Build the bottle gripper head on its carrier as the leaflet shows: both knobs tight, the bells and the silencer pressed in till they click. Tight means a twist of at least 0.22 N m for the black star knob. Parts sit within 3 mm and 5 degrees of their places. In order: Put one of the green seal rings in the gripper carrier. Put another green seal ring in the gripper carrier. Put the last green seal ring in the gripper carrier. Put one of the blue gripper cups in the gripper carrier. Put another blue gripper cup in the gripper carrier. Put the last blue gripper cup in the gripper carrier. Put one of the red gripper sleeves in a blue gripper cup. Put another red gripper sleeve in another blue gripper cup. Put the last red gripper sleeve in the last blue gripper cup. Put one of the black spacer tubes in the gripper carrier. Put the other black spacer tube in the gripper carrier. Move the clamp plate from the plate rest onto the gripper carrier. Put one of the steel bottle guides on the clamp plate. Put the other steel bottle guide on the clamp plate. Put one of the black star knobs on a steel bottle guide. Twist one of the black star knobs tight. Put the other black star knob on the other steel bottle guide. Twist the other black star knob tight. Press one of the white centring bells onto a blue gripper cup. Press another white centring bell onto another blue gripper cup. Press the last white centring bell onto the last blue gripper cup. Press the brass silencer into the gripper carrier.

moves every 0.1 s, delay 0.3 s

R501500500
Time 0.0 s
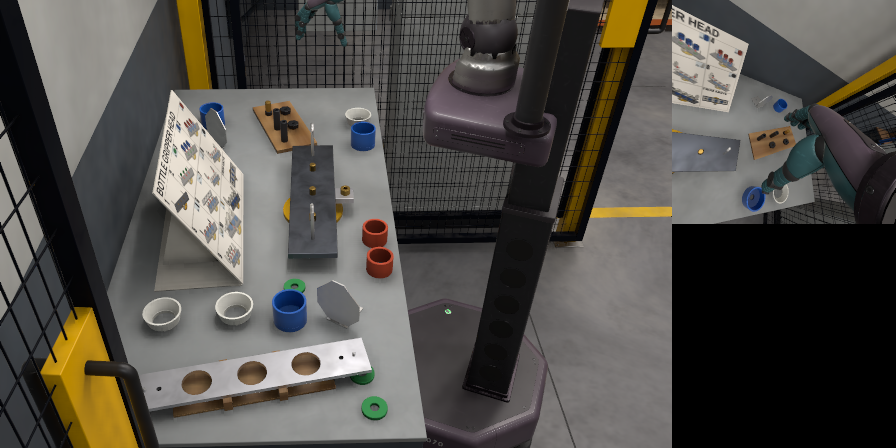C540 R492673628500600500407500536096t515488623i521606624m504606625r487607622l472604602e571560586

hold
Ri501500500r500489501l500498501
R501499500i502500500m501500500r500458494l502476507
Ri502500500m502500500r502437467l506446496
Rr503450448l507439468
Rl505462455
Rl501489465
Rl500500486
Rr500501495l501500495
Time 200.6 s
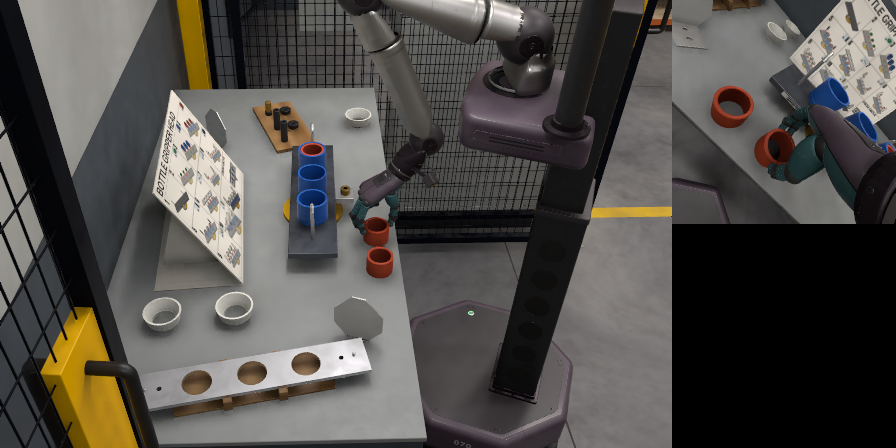C540 R524751547500600500404500472053t515511624i524580626m506579626r490542556l479541552e514622567

R497459503500501500500
R495459504500502500500
R492460506499503500500
R490461508499503500500
R488462510500504499500
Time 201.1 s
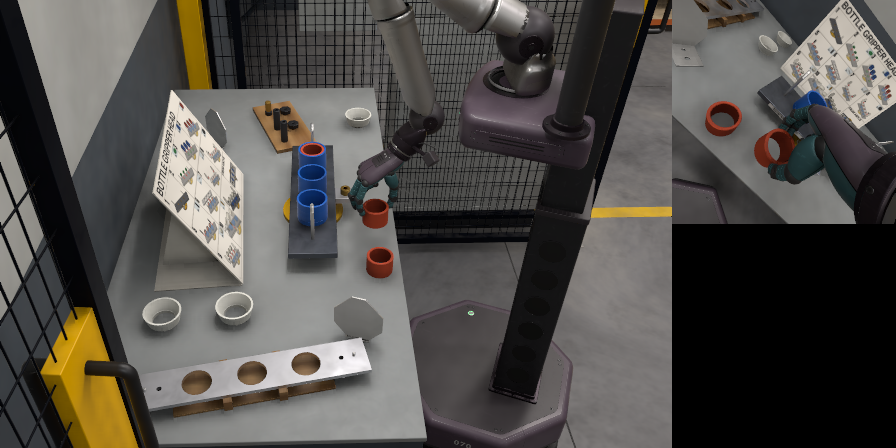C540 R523737547500600500404500472053t515511624i524580625m506578626r490543556l478542551e520606568

R486463512500504500500
R484466513500505500500
R481471516500505500500
R477477518500505500500
R474483521500505500500
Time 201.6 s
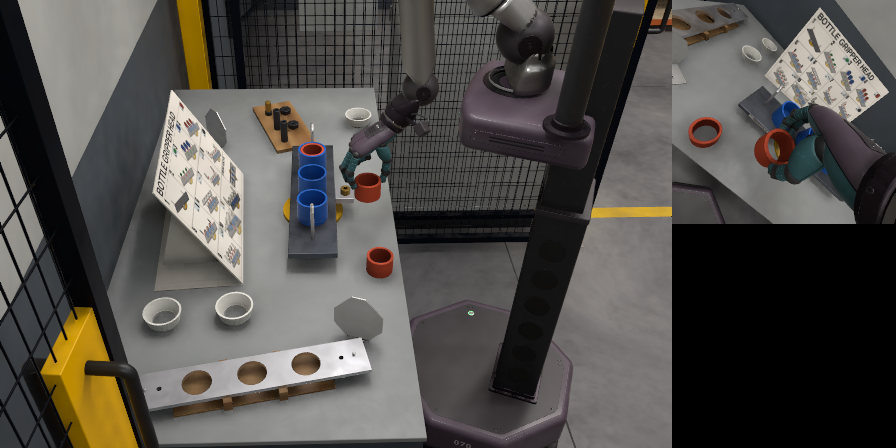C540 R518721551500600499403500477053t515511624i524580625m506578626r490543556l478542551e535585572

R472489523500505500500
R470494525500506500500
R468496526500506500500
R466496526500506501500
R466496527500506501500
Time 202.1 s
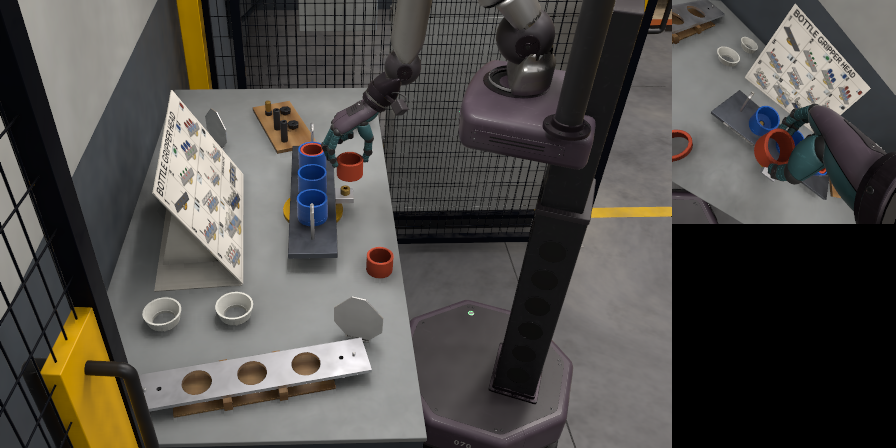C540 R507713559500600499401500485053t515511624i524580625m506578626r490543556l478542551e547575576

R467497526500506501500
R470501524500506500500
R474507521500505500500
R482514514
R491520508
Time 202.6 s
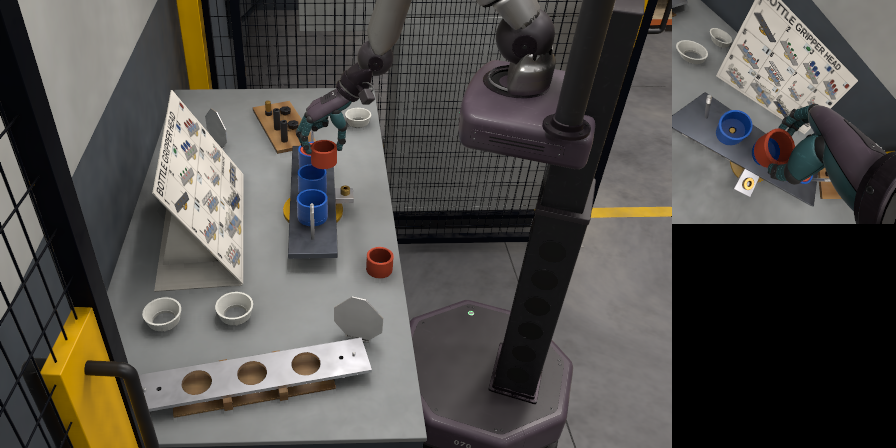C540 R492712570500600499400500494053t515511624i524580625m506578626r490543556l478542551e546577582

R497520503
R500517501
R501511500
hold
hold
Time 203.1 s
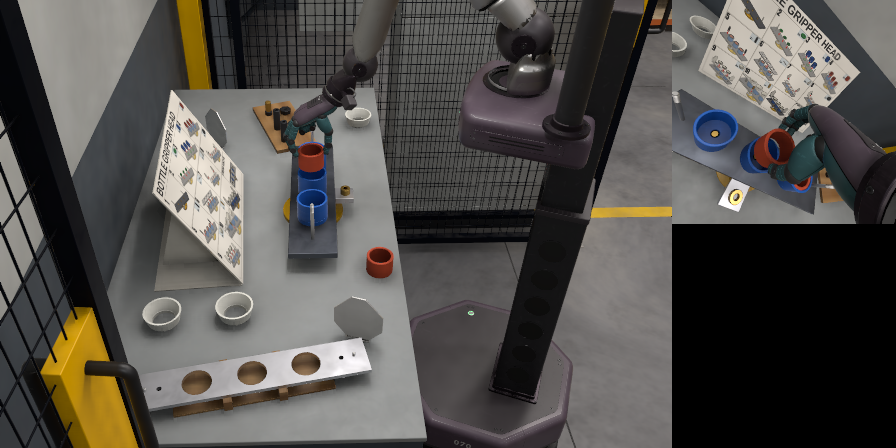C540 R486719574500600499400500497053t515511624i524580625m506578626r490543556l478542551e539583585

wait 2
R502500501
R502502502
R503503503
R502504503
R502504502
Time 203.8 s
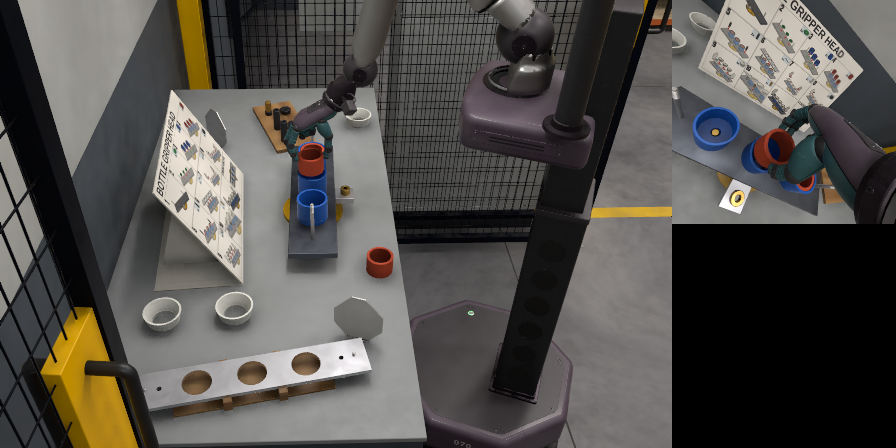C540 R486721574500600499400500497053t515511624i524580625m506578626r490543556l478542551e537585585

R501503501
R501503501
R501503501
R501503500
R501503500
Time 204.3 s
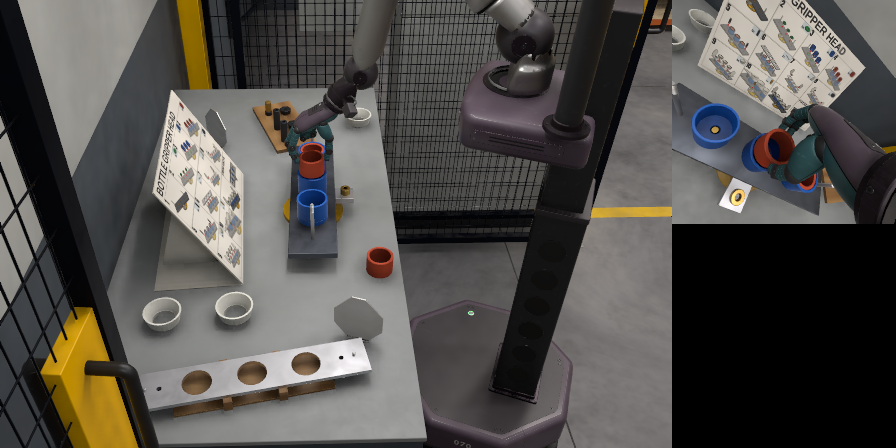C540 R486723575500600499400500497053t515511624i524580625m506578626r490543556l478542551e536587586

R501503500
R502503500t502516499i499493499
R502503500
hold
R502502500
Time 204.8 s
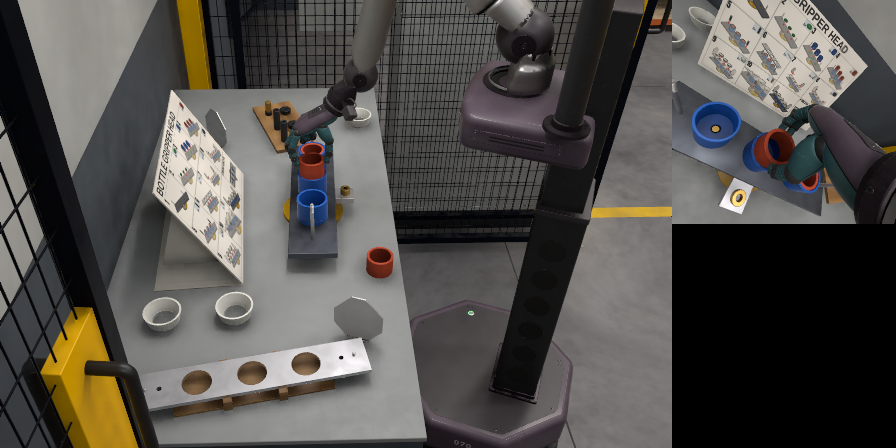C540 R486725575500600499400500497053t515511624i524580625m506578626r490543556l478542551e534588586

R502502501
R502503501
R501503501
R501503501
R501503500
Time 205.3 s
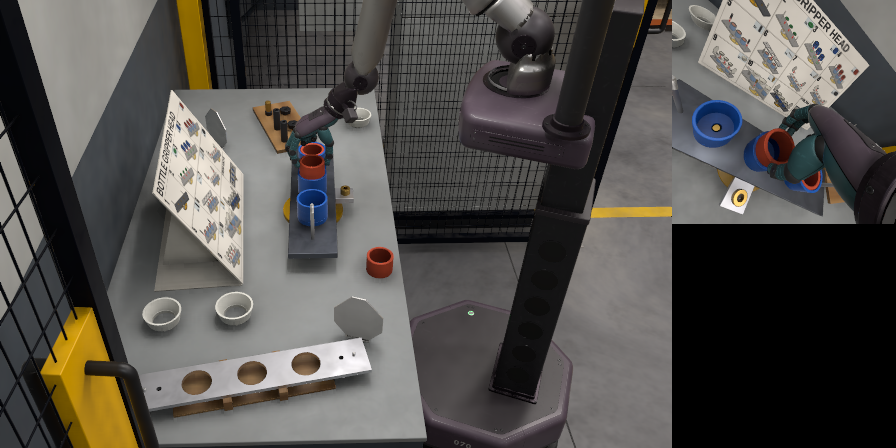C540 R487726575500600499400500497053t516511625i524580625m506578626r490543556l478542551e534589586

R501503500
R501503499
R501503500
R501503500t500516498
R501503500
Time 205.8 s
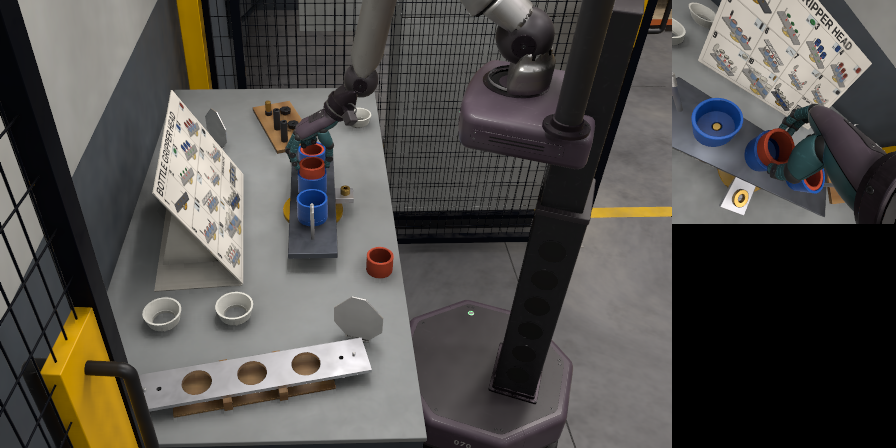C540 R486728575500600499400500497053t516511625i524580625m506578626r490543556l478542551e532590586

R501503500
R502503500
R501503500
R501503501
R501503501
